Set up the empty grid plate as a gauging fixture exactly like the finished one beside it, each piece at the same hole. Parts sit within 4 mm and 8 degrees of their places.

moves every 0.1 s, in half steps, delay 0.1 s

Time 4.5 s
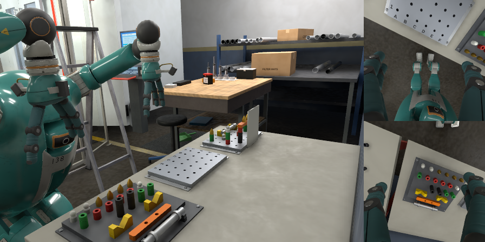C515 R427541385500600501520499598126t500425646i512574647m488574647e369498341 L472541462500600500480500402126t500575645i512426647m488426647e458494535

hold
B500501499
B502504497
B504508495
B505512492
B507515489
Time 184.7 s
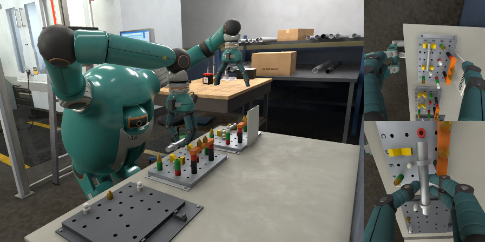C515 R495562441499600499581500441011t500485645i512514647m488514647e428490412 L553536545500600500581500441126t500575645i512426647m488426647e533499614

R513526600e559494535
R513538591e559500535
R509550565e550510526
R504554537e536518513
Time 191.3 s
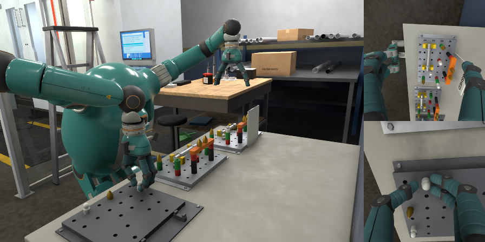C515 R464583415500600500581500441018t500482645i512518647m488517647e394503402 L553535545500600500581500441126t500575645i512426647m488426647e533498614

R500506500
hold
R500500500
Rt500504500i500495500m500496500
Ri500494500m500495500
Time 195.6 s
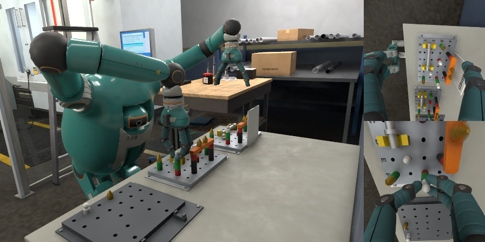C515 R490571435500600500581500442005t500488645i512510646m488511646e423494408 L553535545500600500581500441126t500575645i512426647m488426647e532498614

hold
Rt500506498i500496499m500495499
Rt500502499i500499499m500498499
Rt500499500i500501500m500501500
Rt500498500i500502500m500502500
Rt500497500i500503500m500503500
Rt500496500i500504500m500504500
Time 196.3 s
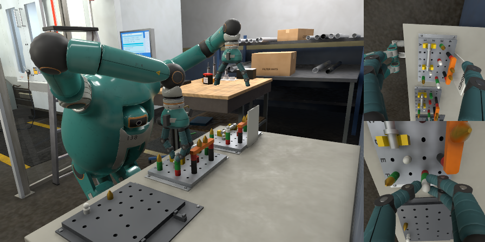C515 R490572435500600500581500442008t500486645i512511646m488512646e423494408 L553535545500600500581500441126t500575645i512426647m488426647e532498614

Rt500497500
Ri500504500
Rt500499500
Rm500501500
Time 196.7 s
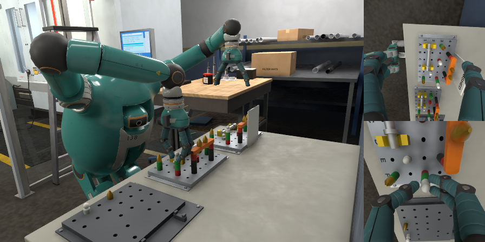C515 R490572435500600500581500442016t500483645i512515646m488516646e423495408 L553535545500600500581500441126t500575645i512426647m488426647e532498614

hold
hold
R500482500t500499500
R498464499
R487450490500496500500
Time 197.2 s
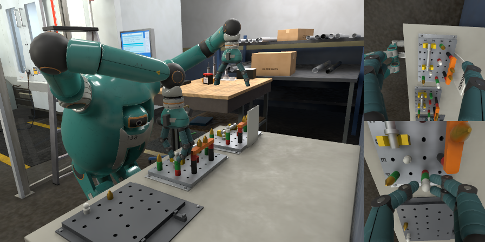C515 R490570435500600500581500442018t500482645i512517646m488517646e423494408 L553535545500600500581500441126t500575645i512426647m488426647e532498614

R473448477499494502500
R452462459499490502500e436490492
R434480447500488500500
R425496441500486500500
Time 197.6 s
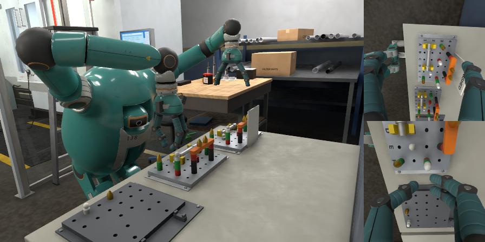C515 R484560430500600500584500446018t500481645i512517646m488517646e414492407 L553535545500600500581500441126t500575645i512426647m488426647e533498614

R426504439499486502500
R426510439501486503500
R425512441501486503500
R425516441500486500500
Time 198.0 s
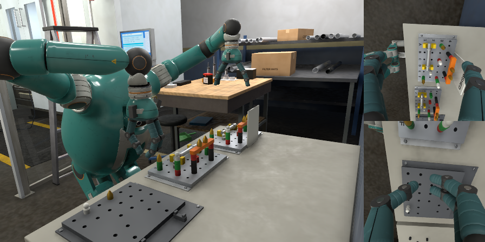C515 R468561416500600500589500455018t500481645i512517646m488517646e394497404 L553535545500600500581500441126t500575645i512426647m488426647e533498614

R427520442500486500500
R429524443499486502500
R429530443499486502500
R431538443499486502500
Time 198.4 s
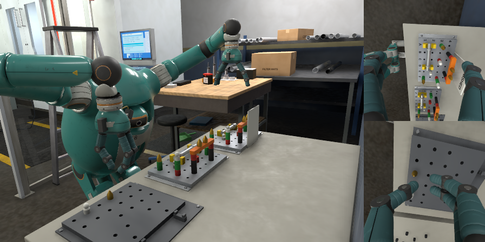C515 R451565404500600500594500465018t500481645i512517646m488517646e377504405 L553535545500600500581500441126t500575645i512426647m488426647e533499614

R435544449499488502500
R450548460500488500500
R465550471500490500500
R482540486499494502500
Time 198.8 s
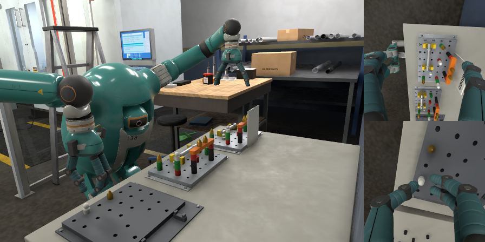C515 R438574393500600500597500475018t500481645i512517646m488517646e365509409 L553535545500600500581500441126t500575645i512426647m488426647e533499614

R495526496
R500512500
hold
hold
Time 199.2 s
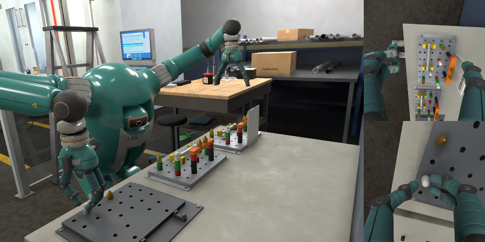C515 R435581391499600500597501477018t500481645i512517646m488517646e365510409 L553535545500600500581500441126t500575645i512426647m488426647e533499614

R501508503
R501516503
R500516500
R500508500
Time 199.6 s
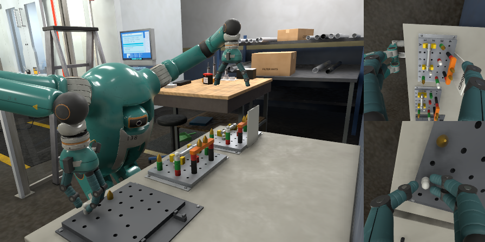C515 R435582391500600500597500477018t500481645i512517646m488517646e365510409 L553535545500600500581500441126t500575645i512426647m488426647e533498614

R500506500
hold
R500502500
Rt500503500i500496500m500496500
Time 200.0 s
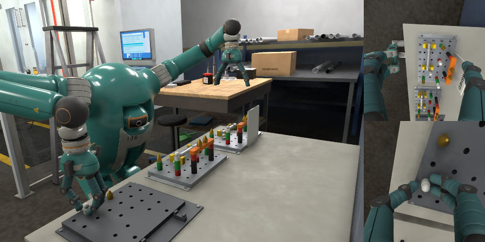C515 R435584391500600500597500477018t500481645i512517646m488517646e365510409 L553535545500600500581500441126t500575645i512426647m488426647e533498614

Rt500504500
Rt500504500i500496500m500495500
Rt500504500i500495500m500495500
Rt500504500m500495500
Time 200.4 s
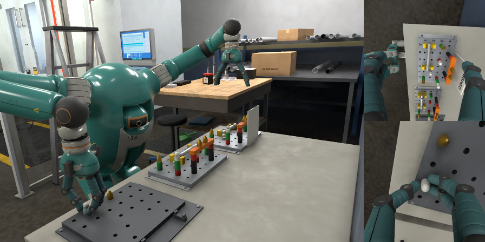C515 R435584391500600500597500477011t500485645i512513646m488513647e365510409 L553535545500600500581500441126t500575645i512426647m488426647e533498614

Rt500499500i500495500m500499500
Ri500495500
Rt500502499i500499499m500497499
Rt500507498i500499499m500495498
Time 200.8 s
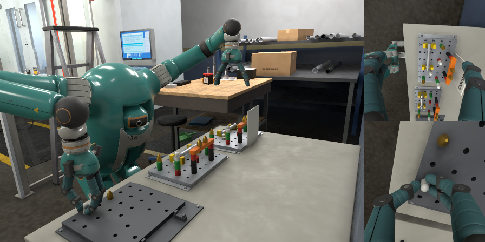C515 R436584391500600500597500477009t500485645i512509647m488512647e365510409 L553535545500600500581500441126t500575645i512426647m488426647e533498614

Rt500509497i500498498m500494498
Rt500507498
Ri500496498
hold
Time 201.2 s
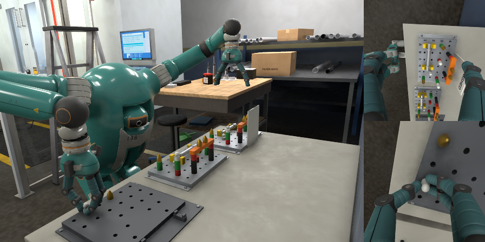C515 R435584391500600500597500477006t500487645i512510646m488511647e365510409 L553535545500600500581500441126t500575645i512426647m488426647e533498614

Ri500496499
hold
R500498500
R500484500
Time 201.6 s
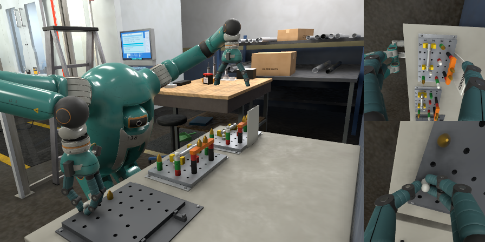C515 R435584391499600500597500477006t500487645i512510646m488511647e365510409 L553535545500600500581500441126t500575645i512426647m488426647e533498614

R504468502501498498500
R514452513501488498500
R529442528500478500500
R549446543499472502500
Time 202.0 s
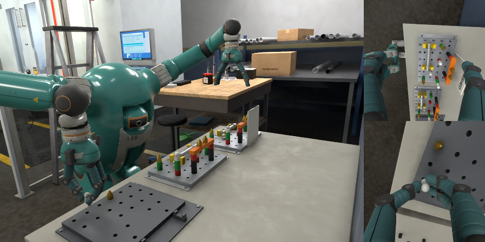C515 R437576393500600500599500483006t500487645i512510646m488511647e365509409 L553535545500600500581500441126t500575645i512426647m488426647e533498614

R563454556500468500500
R570464564502468501500e562470484
R571472566502468501500e572464486
R573476567500468500500e577464490
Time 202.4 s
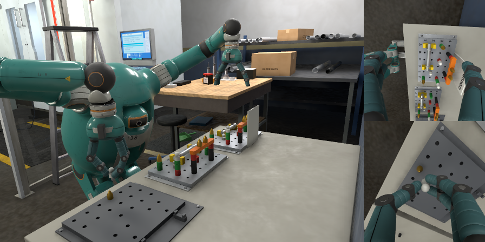C515 R451566406500600500600500507006t500487645i512510646m488511647e375505406 L553535545500600500581500441126t500575645i512426647m488426647e533498614

R572482569500468500500
R573484567501468498500
R573486567501466498500
R574490570502466501500
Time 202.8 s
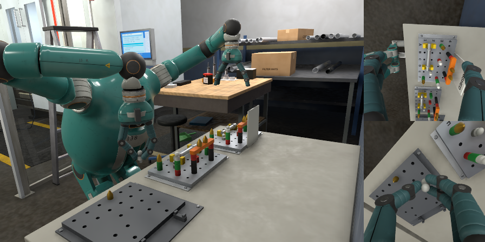C515 R467562421500600500595500532006t500487645i512510646m488511647e393498404 L553535545500600500581500441126t500575645i512426647m488426647e533499614

R574492570502468501500e592472514
R574496570501468498500e590476520
R574500570501468498500e590482524
R573506567501468498500
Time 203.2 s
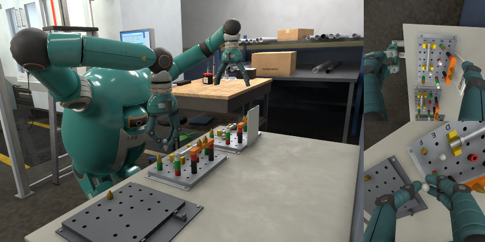C515 R484561436500600500584500555006t500487645i512510646m488511647e414492407 L553535545500600500581500441126t500575645i512426647m488426647e533498614

R573510567501468498500
R571518566500466500500
R567528562500468500500e584510537
R550544546501474498500
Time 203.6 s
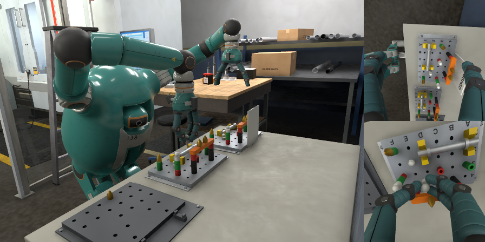C515 R500564451499600500567500574006t500487645i512510646m488511647e434492413 L553535545500600500581500441126t500575645i512426647m488426647e533498614

R527552527501480498500i500496498m500494498
R510542511t500507497i500495498m500493498
R504526502t500505498i500496498m500495498
R500512500501500498500
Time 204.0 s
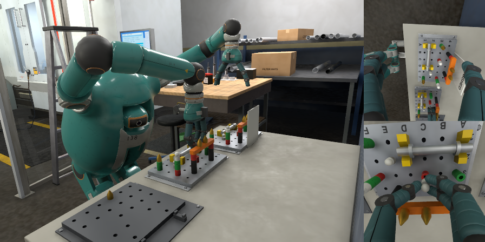C515 R506573456500600500558500581006t500487645i512509646m488511647e445497417 L553535545500600500581500441126t500575645i512426647m488426647e533498614

hold
Ri500497499
hold
R500500500498500499500
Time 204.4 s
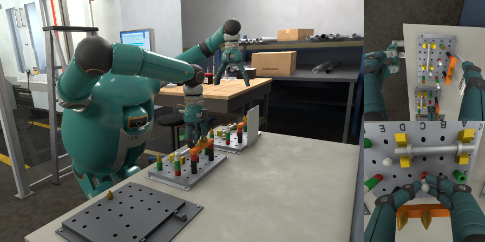C515 R506574456500600501558499581006t500487645i512509646m488511647e445497417 L553535545500600500581500441126t500575645i512426647m488426647e533498614

R500504500495500498500
R499508502491500496500
R499510502
R500510500
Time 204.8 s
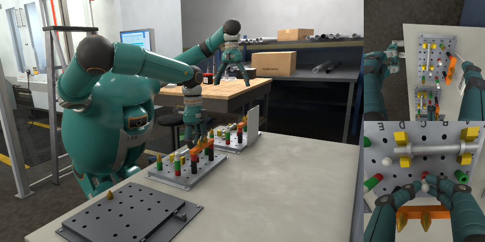C515 R506575456502600496558502581006t500487645i512510646m488511647e445497417 L553535545500600500581500441126t500575645i512426647m488426647e533498614

R498512499
R498510499
R500510500
R500508500
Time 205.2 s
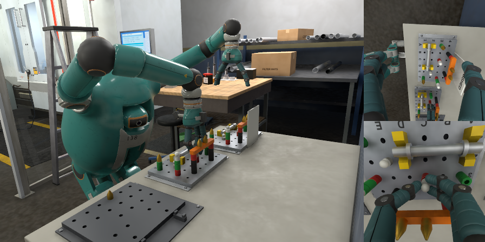C515 R505578456502600496558502581006t500487645i512510646m488511647e446498417 L553535545500600500581500441126t500575645i512426647m488426647e533498614

R500506500
R500502500
hold
hold
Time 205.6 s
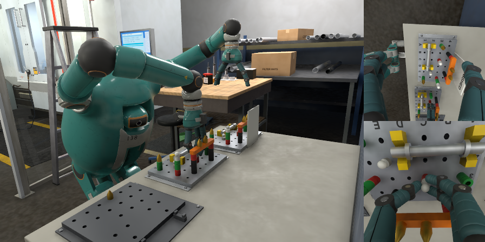C515 R506579456502600496558502581006t500487645i512510646m488511647e446498417 L553535545500600500581500441126t500575645i512426647m488426647e533498614

Rt500503499i500498499m500497499
Rt500501500i500499500m500499500
Rt500498500i500502500m500502500
Rt500497500i500503500m500503500
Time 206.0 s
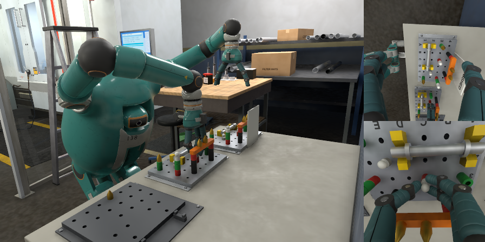C515 R506579456502600496558502581007t500486646i512510646m488511647e446498417 L553535545500600500581500441126t500575645i512426647m488426647e533498614

Rt500496500i500504500m500504500
Rt500496500i500504500m500504500
Rt500498500i500504500m500504500
Ri500503500
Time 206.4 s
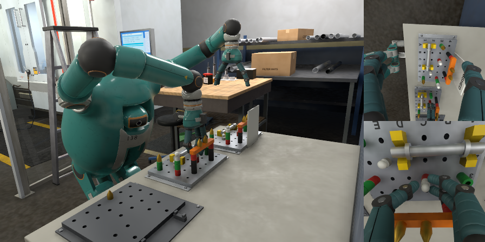C515 R506579456502600496558502581016t500482646i512514646m488516647e446498417 L553535545500600500581500441126t500575645i512426647m488426647e533498614

hold
Ri500502500
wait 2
R500484500e498486505
R499466497
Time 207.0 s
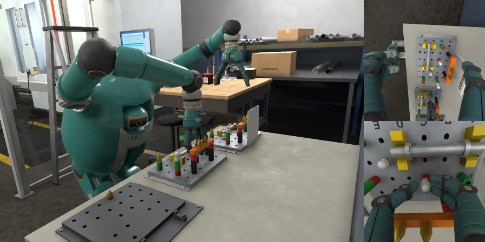C515 R505577456502600496558502581019t500482646i512517646m488518647e446497418 L553535545500600500581500441126t500575645i512426647m488426647e533498614

R488448488
R471442476
R449450456501500503500
R431464439e414488462
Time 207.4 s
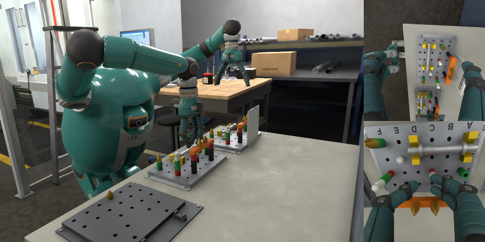C515 R501567452502600496558502581019t500482646i512517646m488518647e440493416 L553535545500600500581500441126t500575645i512426647m488426647e533498614

R421478430502500501500e401496461
R417490431502500501500e398506464
R417498431e398516468
R420502430501500503500e396520474
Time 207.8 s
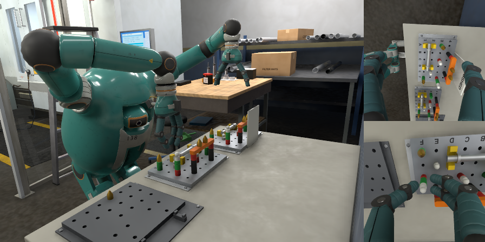C515 R483563437502600498558501581019t500482646i512517646m488518647e419493408 L553535545500600500581500441126t500575645i512426647m488426647e533499614

R420508430e399524482
R420512430501500503500e400528489
R420518430e401530496
R421524432502500501500e404530504
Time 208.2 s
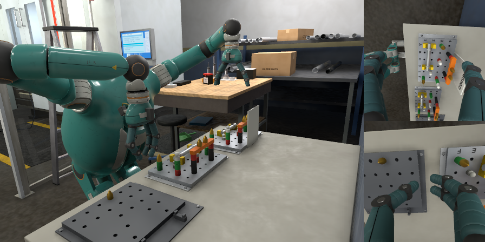C515 R465565422501600499558500581019t500482646i512517646m488518647e396498403 L553535545500600500581500441126t500575645i512426647m488426647e533498614

R422534433
R427542437501500503500
R444550454
R465550469
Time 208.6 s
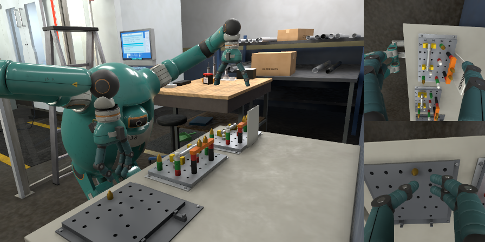C515 R449573408501600500558499581019t500482646i512517646m488518647e376505405 L553535545500600500581500441126t500575645i512426647m488426647e533498614

R484540486
R495526496500500500500
hold
R502502501
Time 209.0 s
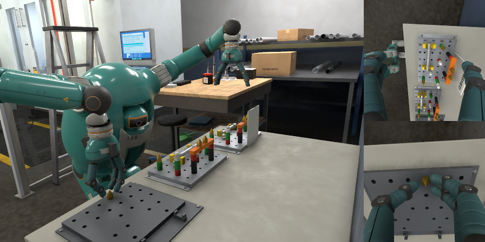C515 R446581405501600500558499581019t500482646i512517646m488518647e372507406 L553535545500600500581500441126t500575645i512426647m488426647e533498614

R502500501
hold
R500502500
R500508500
R501516498
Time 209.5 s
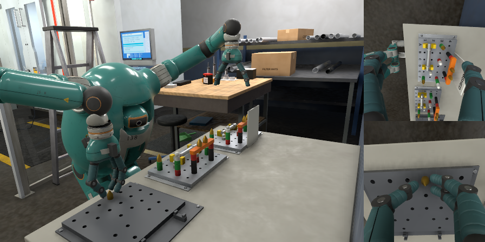C515 R446581405501600500558500581019t500482646i512517646m488518647e373507406 L553535545500600500581500441126t500575645i512426647m488426647e533498614

R501514498
R500508500
hold
R500502500
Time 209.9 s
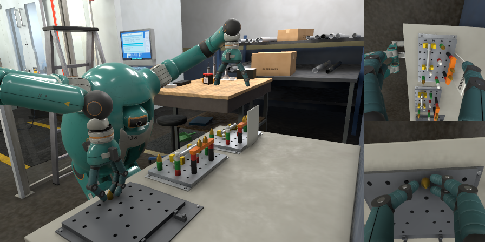C515 R446584405501600500558500581019t500482646i512517646m488518647e373508406 L553535545500600500581500441126t500575645i512426647m488426647e533498614

R500502500t500504500i500496500m500495500
Rt500505500m500494500
Rt500505500i500496500m500494500
Rt500505500i500495500m500494499
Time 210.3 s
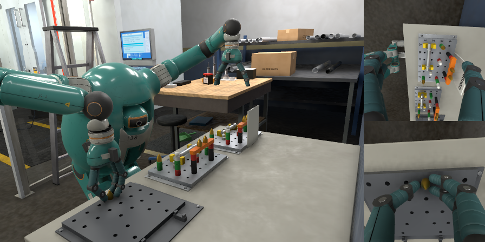C515 R446584405501600500558500581013t500485646i512515646m488514647e373508406 L553535545500600500581500441126t500575645i512426647m488426647e533498614

Rt500505500m500494499
Rt500501500i500499500m500499500
Rt500504498i500498499m500497499
Rt500507497i500496498m500495498
